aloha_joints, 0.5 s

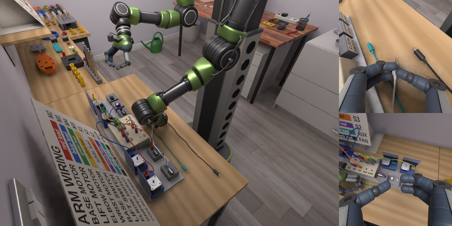R joints 8 -16 120 49 -92 55, 461 -156 1031, 58 16 -80, 34 -94 6, 18, tips 0 -18 129, 12 17 131, -12 17 131. L joints -12 12 54 14 -103 -43, 393 39 812, -16 -61 -77, -79 55 -27, 0, tips 0 9 128, 12 -5 129, -12 -11 131. Torso joints 795. Base. Camera 722 606 1502, -43 -57 -70, -81 59 2
[-0.203, 0.204, 0.951, 0.251, -1.802, -0.743, 0.00, 0.000, 0.009, 0.128, 0.012, -0.005, 0.129, -0.012, -0.011, 0.131, 0.132, -0.278, 2.098, 0.848, -1.599, 0.961, 0.14, 0.000, -0.018, 0.129, 0.012, 0.017, 0.131, -0.012, 0.017, 0.131, 0.795, 0.000, 0.000, 0.000]

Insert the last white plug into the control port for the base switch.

[-0.204, 0.159, 1.099, 0.260, -1.903, -0.715, 0.00, 0.000, 0.004, 0.126, 0.012, -0.002, 0.128, -0.012, -0.004, 0.127, 0.132, -0.277, 2.097, 0.847, -1.600, 0.961, 0.14, 0.000, -0.018, 0.129, 0.012, 0.017, 0.130, -0.012, 0.018, 0.130, 0.795, 0.000, 0.000, -0.001]
